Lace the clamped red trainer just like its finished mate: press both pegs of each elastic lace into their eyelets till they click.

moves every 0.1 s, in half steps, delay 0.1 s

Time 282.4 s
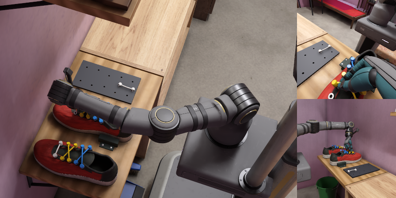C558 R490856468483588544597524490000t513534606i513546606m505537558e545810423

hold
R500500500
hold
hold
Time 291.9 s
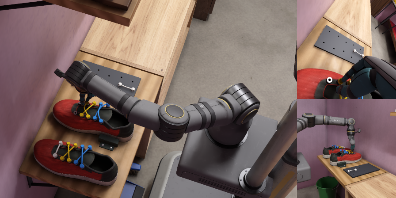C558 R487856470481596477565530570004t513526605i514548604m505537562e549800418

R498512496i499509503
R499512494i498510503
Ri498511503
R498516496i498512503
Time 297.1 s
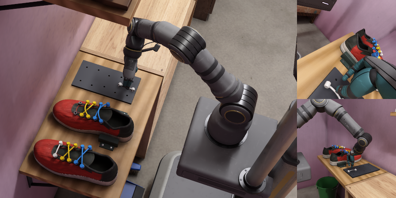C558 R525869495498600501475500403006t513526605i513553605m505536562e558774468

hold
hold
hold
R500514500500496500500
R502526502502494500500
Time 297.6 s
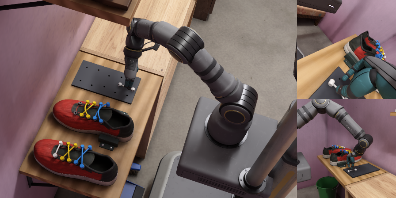C558 R526870495498600500478500402006t513526605i513553605m505536562e557776469

R502536502
R500534502500496500500
R500524502
hold
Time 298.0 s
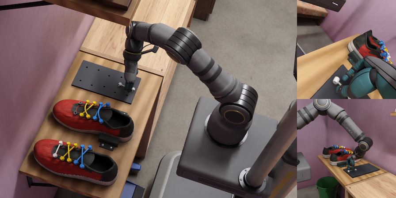C558 R526875495498600501481500402006t513526605i513553605m505536562e556779471

hold
Rt500499500
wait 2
Rt500505500i501495500
hold
Rt500506500i501494500
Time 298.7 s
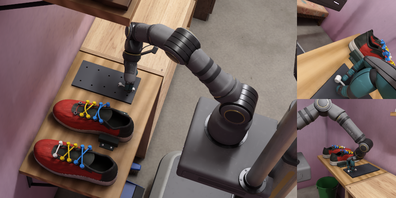C558 R526876496498600500482500402006t513526605i513553606m505536562e555780471

Rt500507500i501494500
Ri500494500
Rt500508499i500494499
R500506498500500500500t500509499i501493499
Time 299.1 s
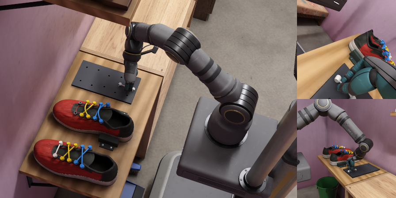C558 R526876496498600501482500402000t513531606i514547606m505536562e556779471

Rt500510498i501493498
hold
Rt500511497i501492498
R500498498t500512497m500500498
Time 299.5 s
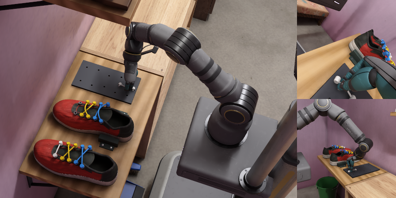C558 R526876496498600501482501402000t513532606i514545606m505536562e556779471

R500482498m500500497
R498458496
R496430498m500500497
R487414493502498502500i502490497e525460472
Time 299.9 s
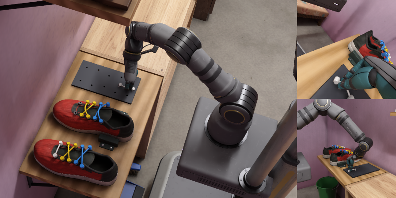C558 R526874496498600501482501402000t513534606i513546606m505537560e556778470

R471406487504494504500e525460468
R461414482505492507500e521466468
R459428482505492509500t500510497e516474475
R469450487503494506500
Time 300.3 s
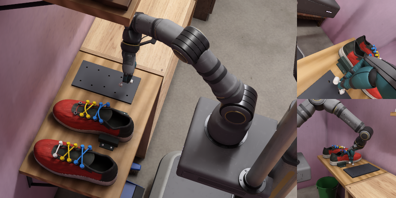C558 R522859494496600503484502401000t513534606i514546606m505537558e561771466

hold
hold
R498498500500500500500
hold
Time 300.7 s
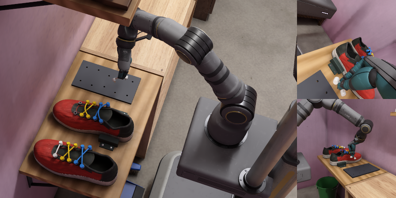C558 R518853492493600505487504401000t513534606i514545606m505537558e562769464

hold
hold
hold
hold
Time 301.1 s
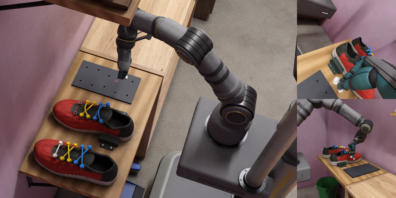C558 R518853492493600505486504401000t513533606i514545606m505537558e562769463

hold
R489486493502496502500t500510497i501492497
R477470486502492504500
R458450472503484508500
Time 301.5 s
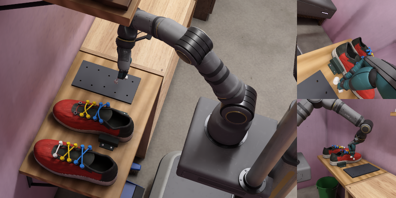C558 R518852492493600505487504401000t513533606i514545606m505537558e562769463

R443438463505478513500t500510497
R424440449506470517500m500500501
R411448440506464521500
R400468432504458524500i501494498
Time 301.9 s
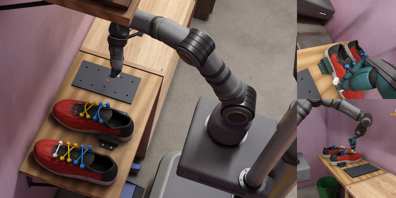C558 R511845488488599506496506400000t513533606i514544606m505537558e563767461

R396484432503456528500
R396504434501458528500i500494498
R401516437502462526500
R409530441500470520500
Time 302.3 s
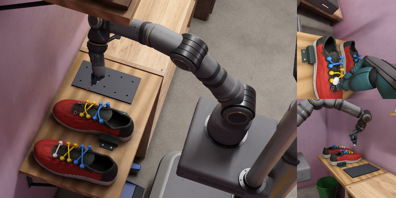C558 R492840476471596504521510403000t513533606i515544606m505537559e558772459

R420538448499478514500
R436538458499486510500
R453534470499492508500
R471522483
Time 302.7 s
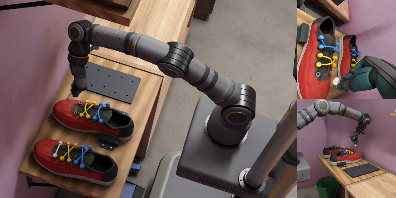C558 R477845467462593498535512407000t513533606i514544606m505537559e550782459

hold
hold
hold
hold
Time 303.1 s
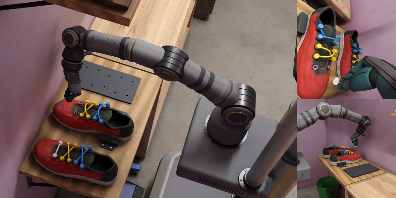C558 R474848465460592498536513408000t513533606i514544606m505537559e548786459

hold
R504506500508502499500t500509497e500494482
R506514501516504495500t500509498
R508522501525506494500m500500501
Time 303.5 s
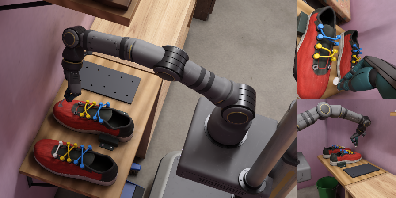C558 R474849465460592498536514408000t513533606i514544606m505537559e548785459

R510524501529508495500
R510524501529508495500i501494498
R510520501527506494500
R506514503518504496500
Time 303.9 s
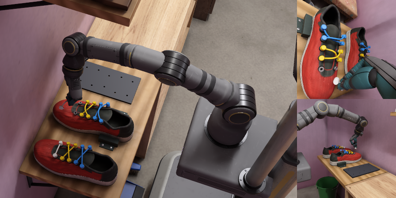C558 R475852465463592512533525409000t513533606i514545606m505537559e549783453

R504506502510502497500
hold
hold
hold
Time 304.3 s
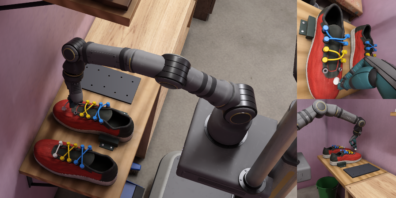C558 R476854466466591522532533411000t513533606i514545606m505537560e549782450

hold
hold
R506506503504502500500
R511514507506502499500i501493498
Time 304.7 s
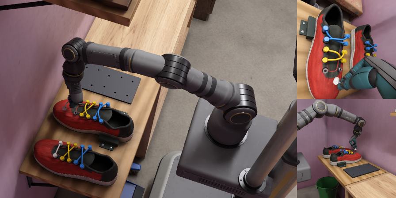C558 R476854466466591522532533411000t513533606i514545606m505537560e549782450

R517518510508504499500t500509497
R519516510506504497500
R517512512506504499500
R517508512506504499500m500500499
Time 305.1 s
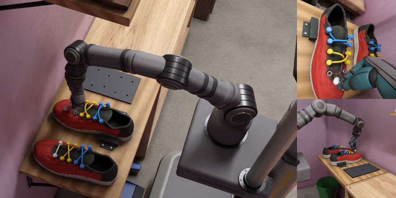C558 R478857467467591526531536412000t513533606i514545606m505537560e550781449

R517504512508504499500
R515502509
R511500507504502498500
hold
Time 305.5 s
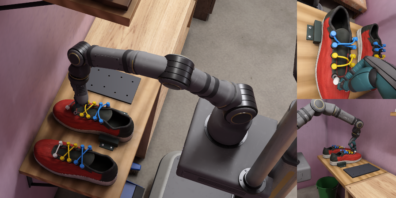C558 R481858468468590530529540413000t513533606i514545606m505537559e551779448

hold
hold
hold
R500502500
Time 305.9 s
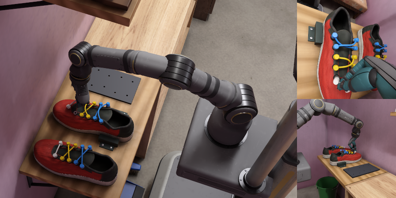C558 R482858469469590531529540413000t513533606i514545606m505537559e551779447

hold
R500504500
R500504500
R500506500
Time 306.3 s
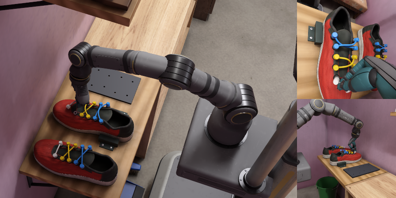C558 R482859469469590531529540413000t513533606i514544606m505537559e551779447

R500506500
hold
hold
hold
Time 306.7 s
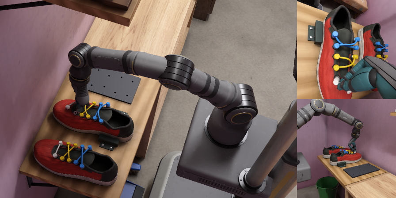C558 R482859469469590531529540413000t513533606i514544606m505537559e551779447

R502502498
R502502496500498500500
R503502494500494500500
R505500494500490500500
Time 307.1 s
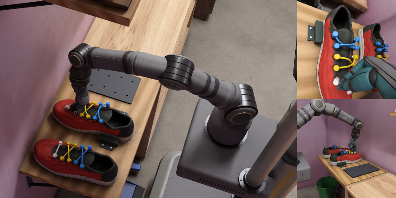C558 R482860468469590531529540413000t513533606i514544606m505537559e551779447

R505500494500488500500
R504498496500488500500
R504498496500488500500
R504498496500488500500
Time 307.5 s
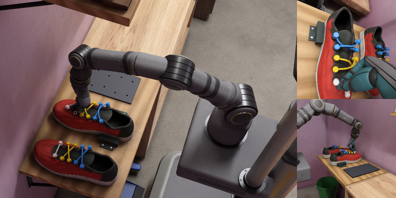C558 R482860467467590529534540415000t513533606i514544606m505537559e551779447

hold
R502498498
R502498500500498500500
hold
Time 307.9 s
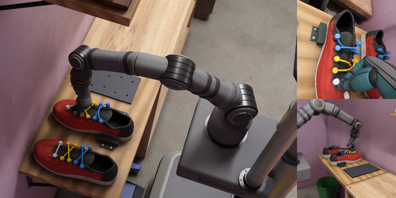C558 R483860467466590528539540417000t513533606i514544606m505537559e551778447

hold
hold
hold
hold
